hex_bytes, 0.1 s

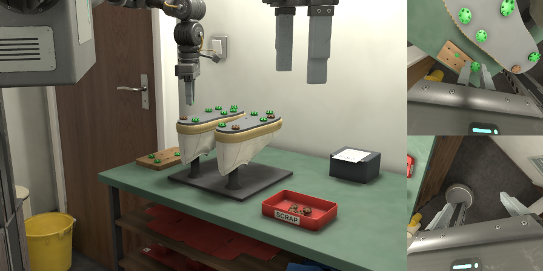R 117 68 561, 0 100 0, 13 0 -99, 110. L -48 272 1434, 0 100 0, -19 0 -98, 21. Camera 508, 0 26 96, 100 2 0

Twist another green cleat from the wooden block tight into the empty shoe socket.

80180080080080080000091B86C7DC800800800FFF
